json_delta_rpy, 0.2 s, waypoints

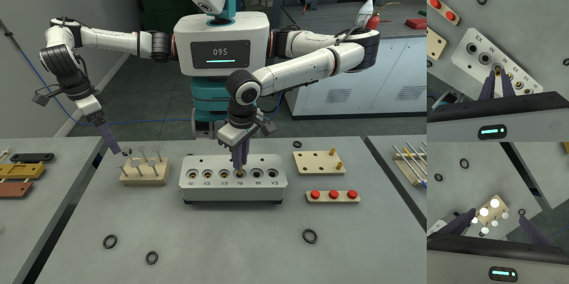R 419 -356 227, 0 0 -100, -71 -71 0, 128. L 465 72 174, 0 0 -100, 78 -63 0, 17. Base. Camera 861 58 664, -70 -11 -71, -9 99 -7

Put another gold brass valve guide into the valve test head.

{"right": {"position": {"x": -0.2, "y": 0.4, "z": -0.4}, "rotation": {"roll": 0.9, "pitch": 0.1, "yaw": -0.3}}, "left": {"position": {"x": 0.3, "y": 0.4, "z": -12.0}, "rotation": {"roll": -0.2, "pitch": -0.2, "yaw": 0.2}, "grip": 0.00}, "base": {"forward": 0.0, "left": 0.1, "turn_left": 0.0}}
